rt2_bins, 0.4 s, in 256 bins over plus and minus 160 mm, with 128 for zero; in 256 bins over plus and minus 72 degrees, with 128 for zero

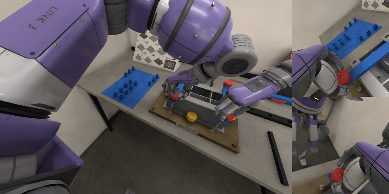R 489 -101 148, -1 1 -100, -63 77 2, 41, tips 15 19 125, 24 75 125, 6 75 126, -10 40 66. L 488 92 149, 1 0 -100, -11 -99 0, 41, tips 15 -19 124, 24 -75 126, 6 -75 125, -10 -40 66. Base. Camera 171 42 438, 60 36 -71, 52 -85 0

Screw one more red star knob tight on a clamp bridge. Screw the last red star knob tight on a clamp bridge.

0 128 127 128 128 128 128 174 128 133 128 128 124 128 128 123 129 128 128 128 128 128 128 128 128 128 171 129 124 128 128 133 128 128 132 128 128 128 128 128 128 128
